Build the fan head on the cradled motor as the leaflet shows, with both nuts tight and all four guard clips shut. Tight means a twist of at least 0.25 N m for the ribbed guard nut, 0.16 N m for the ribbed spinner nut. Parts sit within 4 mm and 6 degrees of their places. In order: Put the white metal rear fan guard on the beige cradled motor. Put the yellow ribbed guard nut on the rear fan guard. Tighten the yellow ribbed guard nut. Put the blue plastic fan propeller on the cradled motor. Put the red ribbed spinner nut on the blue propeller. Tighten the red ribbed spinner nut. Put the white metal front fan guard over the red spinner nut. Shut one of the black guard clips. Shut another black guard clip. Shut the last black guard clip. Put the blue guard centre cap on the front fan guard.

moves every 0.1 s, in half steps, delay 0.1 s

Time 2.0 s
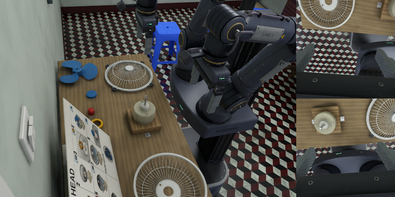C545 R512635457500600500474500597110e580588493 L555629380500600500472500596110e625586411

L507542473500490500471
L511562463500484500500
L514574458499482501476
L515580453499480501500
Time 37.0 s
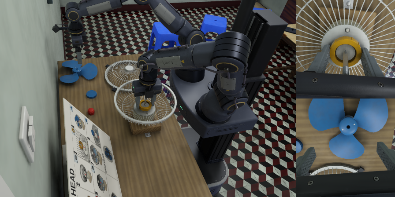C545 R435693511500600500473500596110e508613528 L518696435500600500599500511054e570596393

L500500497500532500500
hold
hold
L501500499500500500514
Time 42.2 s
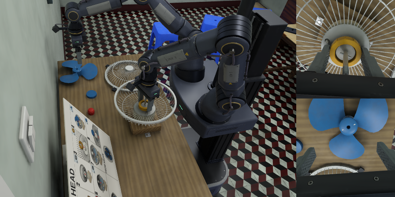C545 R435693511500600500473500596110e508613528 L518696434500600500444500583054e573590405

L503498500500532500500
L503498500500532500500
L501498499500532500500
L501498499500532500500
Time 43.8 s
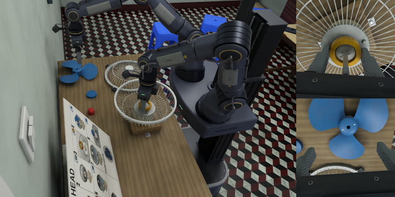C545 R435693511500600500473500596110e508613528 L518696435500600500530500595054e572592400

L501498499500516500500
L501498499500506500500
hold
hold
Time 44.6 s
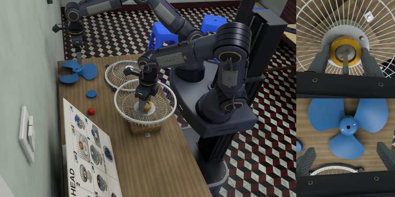C545 R435693511500600500473500596110e508613528 L518696435500600500555500584054e572593399

L503498500500576500500
L503498500500576500500
L503498500500578500500
L503498500500578500500
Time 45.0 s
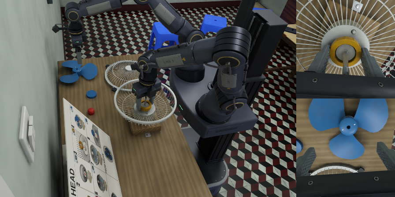C545 R435693511500600500473500596110e508613528 L518696435500600500591500542054e571594396

L503498500500574500500
L503498500501576501500
L503498500500576500500
L503498500500576500500
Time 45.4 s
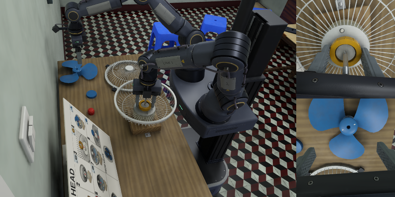C545 R435693511500600500473500596110e508613528 L518696435500600500598500482054e570596393

L503498500500576500500
L503498500500576500500
L503498500500574500500
L503498500500576500500
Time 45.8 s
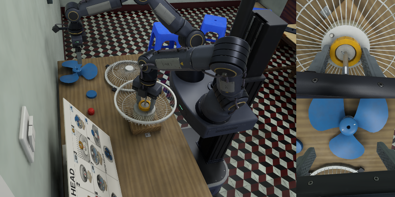C545 R435693511500600500473500596110e508613528 L519696435500600500574500433054e569598390

L503498500500576500500
L503498500500578500500
L503498500500578500500
L503498500500576500500
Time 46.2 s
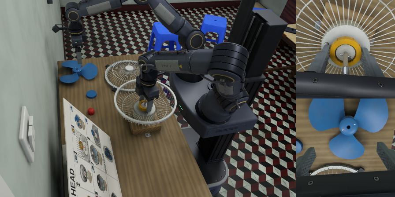C545 R435693511500600500473500596110e508613528 L519696435500600500528500404054e568601386

L503498500500576500500
L503498500500576500500
L503498500500578500500
L503498500500576500500
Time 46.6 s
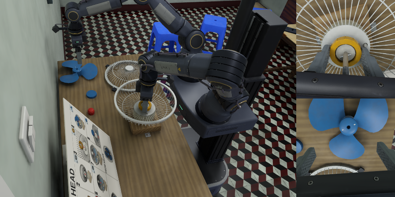C545 R435693511500600500473500596110e508613528 L519696435500600500474500404054e567604383

L503498500500568500500
L503498500500540500500
hold
L503498500500502500500
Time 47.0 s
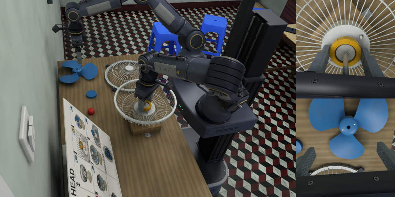C545 R435693511500600500473500596110e508613528 L519697435500600500445500416054e566606381

hold
hold
L503498500500500500515
hold
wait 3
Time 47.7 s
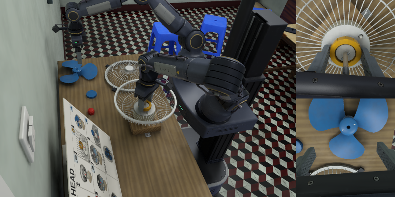C545 R435693511500600500473500596110e508613528 L519696435500600500445500417069e566606381

hold
L500500500
hold
hold
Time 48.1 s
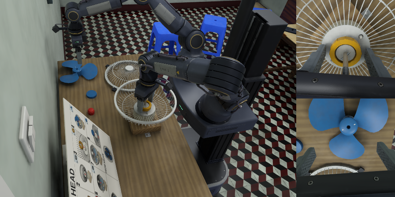C545 R435693511500600500473500596110e508613528 L519697435500600500445500417069e566606381

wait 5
L503498500500492500500
L503498500500470500500
L501498501500448500500
L501500501500436500500
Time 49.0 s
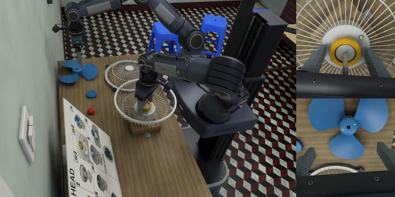C545 R435693511500600500473500596110e508613528 L519696435500600500462500407069e567605382

L501500501500436500500
L503498500500436500500
L501498501500434500500
L500498500500436500500
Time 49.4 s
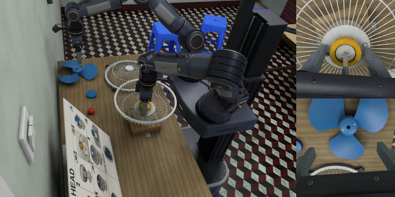C545 R435693511500600500473500596110e508613528 L519697435501600500509500400069e568602385

L500498500499438501500
L500498500499436501500
L503500500500436500500
L503498500500436500500
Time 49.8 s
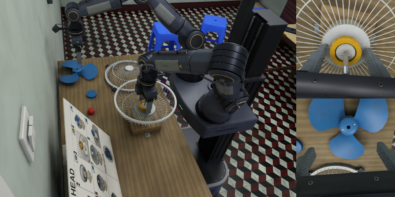C545 R435693511500600500473500596110e508613528 L518697435500600500547500412069e569599389

L503498500500436500500
L501498501500436500500
L501500499500436500500
L503498500500436500500
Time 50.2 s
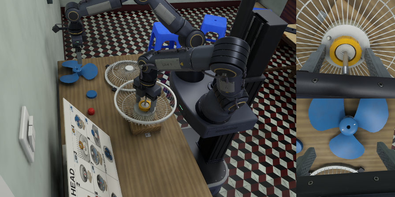C545 R435693511500600500473500596110e508613528 L518696435500600500582500442069e570597392

L503498500500436500500
L501498501500438500500
L501500501500438500500
L501500501500436500500
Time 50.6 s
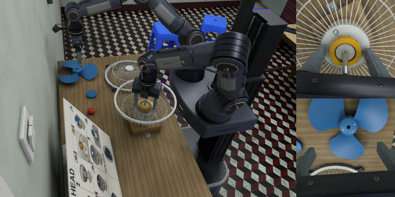C545 R435693511500600500473500596110e508613528 L518696435501600500600500491069e571595395

L503500500500436500500
L501498499500434500500
L501498499500434500500
L501498501500436500500
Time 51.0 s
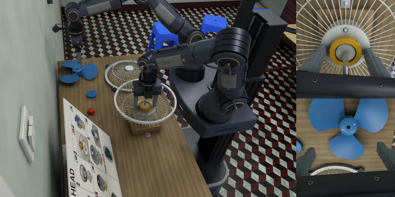C545 R435693511500600500473500596110e508613528 L518697435501600501595499531069e571593397

L501498501500438500500
L501498501500436500500
L501500499500436500500
L503500500500444500500
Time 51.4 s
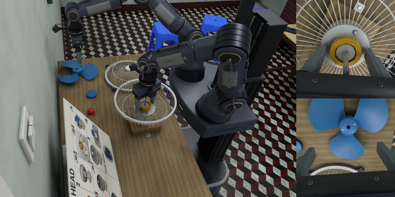C545 R435693511500600500473500596110e508613528 L518696435500600501571499571069e572592400

L503498500500468500500
L503498500
hold
hold
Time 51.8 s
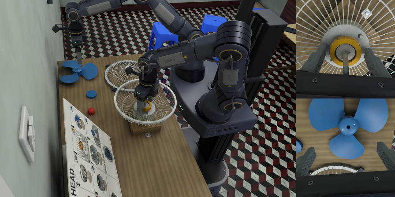C545 R435693511500600500473500596110e508613528 L518696435500600501555499583069e572591401

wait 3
L501500499500500500496
hold
hold
L501498501499500501496
